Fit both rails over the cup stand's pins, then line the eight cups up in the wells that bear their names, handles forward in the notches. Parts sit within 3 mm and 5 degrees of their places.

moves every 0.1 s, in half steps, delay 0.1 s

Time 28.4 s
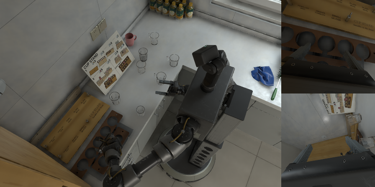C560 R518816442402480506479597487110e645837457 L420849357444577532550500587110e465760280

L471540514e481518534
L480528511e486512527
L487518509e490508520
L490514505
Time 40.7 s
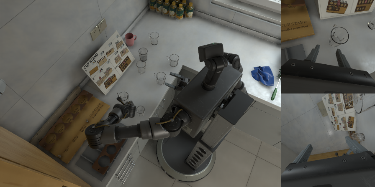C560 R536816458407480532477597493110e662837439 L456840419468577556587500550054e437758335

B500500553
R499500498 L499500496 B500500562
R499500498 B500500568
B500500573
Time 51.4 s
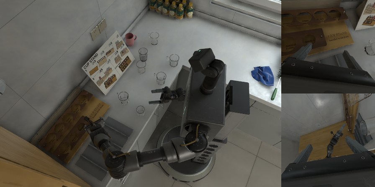C560 R505816422404480481484597482110e624837469 L411836390468573560588500547103e465757301

L572494547506540502500
L573492547506540502500
L574490545506542502500
L573490543506540502500
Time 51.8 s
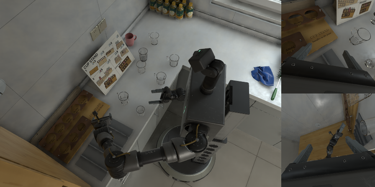C560 R505816422404480481484597482110e624837469 L425835399485570570598501520103e465757302

L573492543506540500500
L570494544506538500500
L560494537506534500500e494492527
L550494530504528499500e494492525
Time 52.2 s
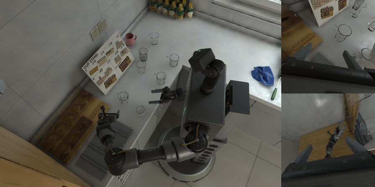C560 R505816422404480481484597482110e624837469 L438834407502567574600501496103e464757305

L534494519502520499500
L526498512502514499500
L513500506
L505500504500502500500
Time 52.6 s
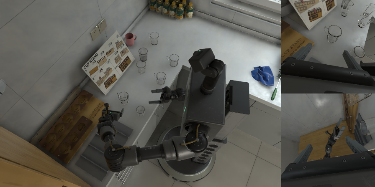C560 R505816422404480481484597482110e624837469 L445833410512566574599501483103e464756309

hold
L500500500
hold
B500500498
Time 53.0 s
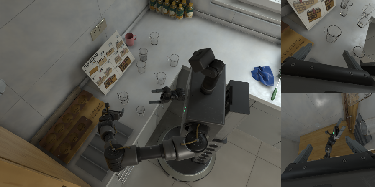C560 R505816422404480481484597482110e624837469 L445833411512566574599501483103e463756309

B500500492
B500500482
B500500472
R501500502 L501500504 B500500463
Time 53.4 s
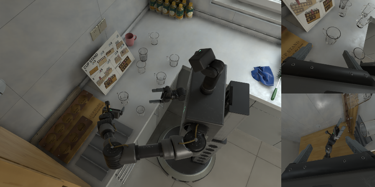C560 R507816426403480486483597483110e629837467 L446833417516566574598501478103e460756315

R501500502 B500500456
B500500447
B500500441
B500500435
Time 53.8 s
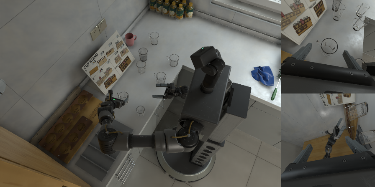C560 R513816436402480498481597485110e637837462 L452833436525566571594501466103e453756330

L501500502 B500500429
B500500426
R502500501 B500500423
B500500420
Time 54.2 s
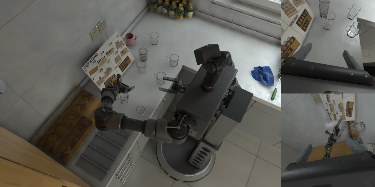C560 R526816451404480520478597490110e653837450 L467833465540566564584501446103e445756360

B500500418
B500500419
B500500422
B500500424
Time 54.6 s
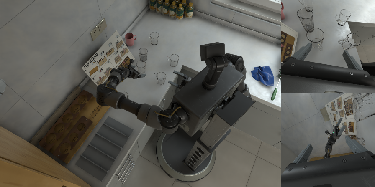C560 R545816464412480542476597495110e667837432 L490833492554566552568501427103e443756395

B500500426
B500500432
B500500439
B500500445
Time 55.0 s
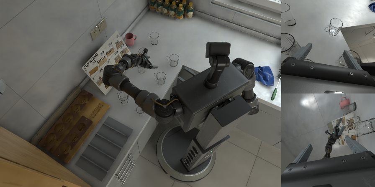C560 R565816472424480562476597501110e677837409 L519833512565566537549501413103e451756433

B500500452
L498498499 B500500459
L498498499 B500500469
R498500499 B500500478
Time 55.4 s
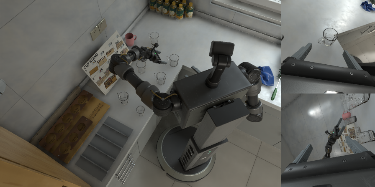C560 R575816474432480571476597504110e679837400 L534833519569566530539501408103e457756447

L497500497 B500500486
hold
hold
hold
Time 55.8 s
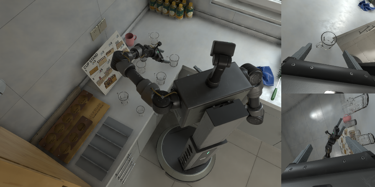C560 R578816474435480573476597505110e680837395 L538833521570566527535501406103e460756453

L500500500
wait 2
L511508503500502500500
L526518510
L545530516498504499500
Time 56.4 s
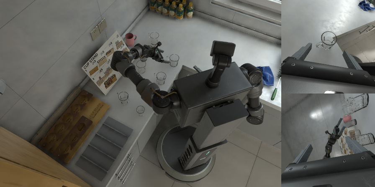C560 R578816474435480573476597505110e680837396 L538833521570566527535501406103e461756453

L556540521498506499500
L562548523
L563550521500504500500
L554544516
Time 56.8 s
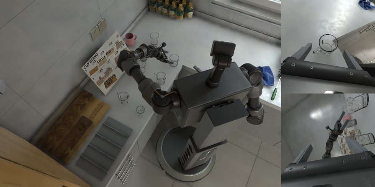C560 R578816474435480573476597505110e680837396 L549841525571566524532500405103e470763460

L540534512
L529524509
L519516506
L509508505
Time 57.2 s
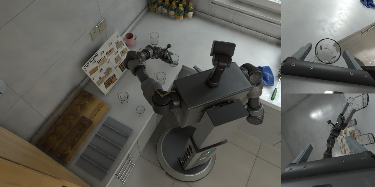C560 R578816474435480573476597505110e680837396 L558849528572566523531500405103e480770464

hold
hold
L498500499500500500460
L498500499500500500460
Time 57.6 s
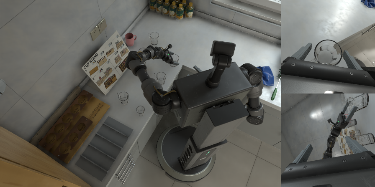C560 R578816474435480573476597505110e680837396 L559850528572566523531500405103e481771464

L500500500500500500460
L500500500500500500460
L500500500500500500460
L500500500500500500490
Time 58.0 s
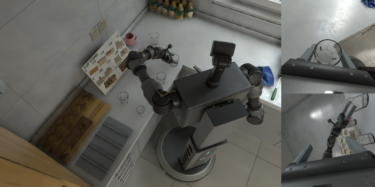C560 R578816474435480573476597505110e680837396 L559850528572566523531500405076e481771464

L500500500500500500490
L500500500500500500490
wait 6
L502500501
hold
hold
L502484501
L500466500500498500500
L490440497501496498500
L476424489501490498500
L448420478500480500500
